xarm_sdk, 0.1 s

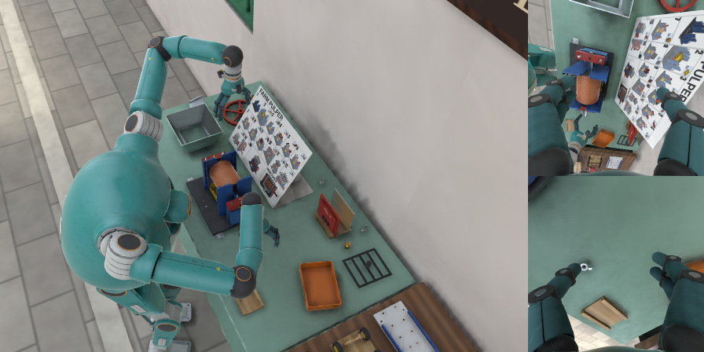R 430 4 71, 14 -1 -99, 98 -12 14, 100, tips 0 -59 145, 12 58 147, -12 58 146. L 336 405 349, 0 0 -100, 82 57 0, 116, tips 0 67 145, 12 -66 146, -12 -66 146. Base. Camera 350 -923 1581, 5 63 -77, 100 -4 4
right.set_servo_cartesian([430.1, 4.3, 70.5, 171.7, -0.1, 83.2])
right.set_gripper_position(672)
right.move_thumb(0.0, -59.2, 145.2)
right.move_index(11.5, 57.7, 146.6)
right.move_middle(-11.5, 57.6, 146.3)
left.set_servo_cartesian([335.7, 405.4, 348.9, 179.9, 0.2, 124.9])
left.set_gripper_position(782)
left.move_thumb(0.0, 67.1, 144.9)
left.move_index(11.5, -65.9, 146.4)
left.move_middle(-11.5, -66.0, 146.4)
base.move(0.0, 0.0, 0.0)

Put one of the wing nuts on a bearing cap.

right.set_servo_cartesian([427.0, 4.1, 71.5, 171.9, 0.5, 87.2])
right.set_gripper_position(606)
right.move_thumb(0.0, -50.2, 145.2)
right.move_index(11.5, 48.7, 146.6)
right.move_middle(-11.5, 48.7, 146.3)
left.set_servo_cartesian([335.4, 405.2, 349.2, 179.9, 0.2, 124.9])
left.set_gripper_position(785)
left.move_thumb(0.0, 67.3, 144.8)
left.move_index(11.5, -66.1, 147.2)
left.move_middle(-11.5, -65.2, 147.1)
base.move(0.1, 0.2, 0.0)
